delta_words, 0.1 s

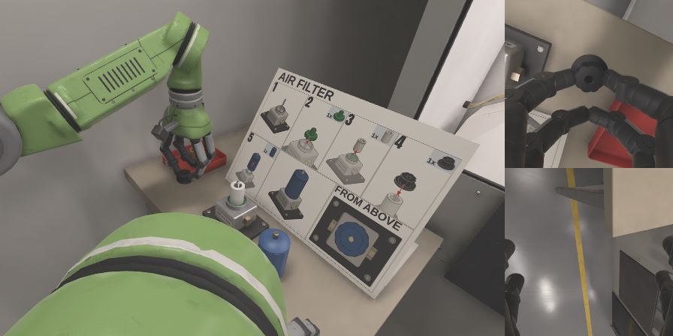R 47 340 91, 27 94 21, 73 -34 59, 126, tips 18 -74 147, 18 74 147, -18 74 147, -18 -74 147. L -104 368 503, 0 100 1, -90 0 44, 20, tips 19 18 146, 18 -18 146, -18 -6 142, -18 6 142. Base. Camera 1338, 5 58 81, 100 -8 0

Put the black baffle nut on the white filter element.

R right 0t500500500i500500500m500500500r500500500 L right 14 up 36 near 7 ccw 25 close 15t500483493i500524490m500510494r500490494 B500500500
